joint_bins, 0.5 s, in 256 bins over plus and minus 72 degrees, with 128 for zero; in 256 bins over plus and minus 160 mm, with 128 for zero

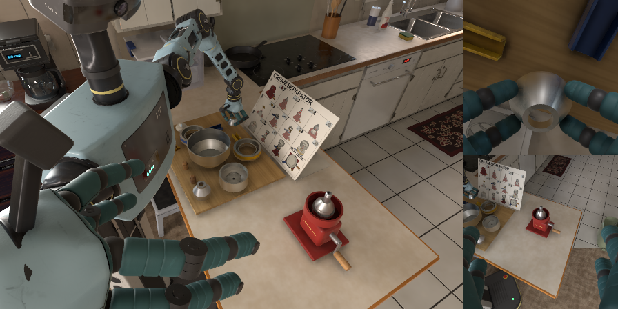R joints 25 86 40 107 -39 96 -107, 309 -296 660, 40 75 -53, 89 -45 4, 112, tips 19 -66 131, 19 66 131, -19 66 131, -19 -66 131. L joints 28 104 -93 85 124 -30 -69, 166 634 54, 0 0 -100, -87 49 0, 36, tips 19 26 112, 19 -26 112, -19 -26 112, -19 25 112. Torso joints 899. Base. Camera 385 -415 864, -15 71 -69, 98 21 0

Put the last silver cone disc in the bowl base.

128 128 128 128 128 128 128 255 128 128 128 128 128 128 128 128 128 128 128 128 127 130 130 130 126 127 133 49 128 126 127 128 132 126 128 132 126 128 124 126 128 128 128 128
